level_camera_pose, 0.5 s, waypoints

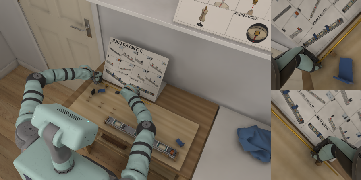R -1 1096 806, 0 100 -1, 50 1 87, 0, tips 13 37 103, 18 42 105, 3 40 104. L -243 1097 947, 0 100 0, -50 0 -87, 0, tips 13 -33 104, 18 -42 105, 3 -41 105. Base. Camera 1128, 0 78 62, 100 0 0
R500774452500600499550501587000t500500500i500500500m500500500 L439774487500600500450500413000t500500500i500500500m500500500 B500500500

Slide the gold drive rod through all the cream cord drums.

R497764450t502513494i499490496m501497499 L437765486t502485494i499510495m501505497
